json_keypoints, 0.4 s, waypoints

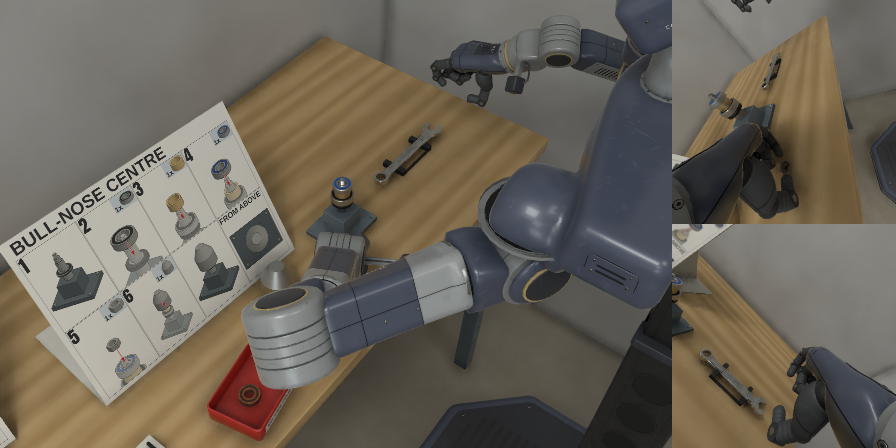R 427 -239 153, 28 -2 -96, 95 18 27, 28, tips 16 17 107, 16 77 107, 6 43 74, -10 40 66, -21 39 60. L 375 142 5, 0 -1 -100, -51 86 0, 15, tips 17 -26 106, 17 -68 108, 6 -43 74, -10 -40 66, -22 -39 60. Base. Camera -100 815 1077, 41 -53 -75, -79 -61 0
{"right": {"points": [394.1, -236.1, 268.0, 404.3, -242.8, 146.3, 449.9, -234.3, 159.1], "thumb": [16.1, 17.0, 106.7], "index": [16.1, 77.0, 107.3], "middle": [6.2, 43.4, 74.2], "ring": [-10.0, 40.1, 66.1], "little": [-21.5, 39.5, 59.7]}, "left": {"points": [375.2, 142.4, 124.6, 366.0, 156.8, 4.5, 384.0, 126.5, 4.6], "thumb": [16.8, -25.6, 106.3], "index": [17.0, -68.3, 107.8], "middle": [6.4, -43.4, 74.4], "ring": [-9.9, -40.1, 65.9], "little": [-21.5, -39.3, 59.6]}, "base": [0.0, 0.0, 0.000]}

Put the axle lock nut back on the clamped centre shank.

{"right": {"points": [394.9, -236.4, 268.5, 405.7, -242.8, 146.8, 451.0, -234.1, 159.8], "thumb": [16.1, 17.9, 106.7], "index": [16.1, 77.1, 107.3], "middle": [6.2, 43.4, 74.3], "ring": [-10.0, 40.1, 66.0], "little": [-21.2, 39.3, 59.2]}, "left": {"points": [375.0, 142.2, 114.6, 366.0, 156.7, -5.5, 383.9, 126.5, -5.4], "thumb": [16.9, -25.4, 106.4], "index": [16.8, -68.6, 108.1], "middle": [6.4, -43.4, 74.2], "ring": [-9.9, -40.1, 65.2], "little": [-20.7, -38.8, 59.3]}, "base": [0.8, 0.1, 0.000]}
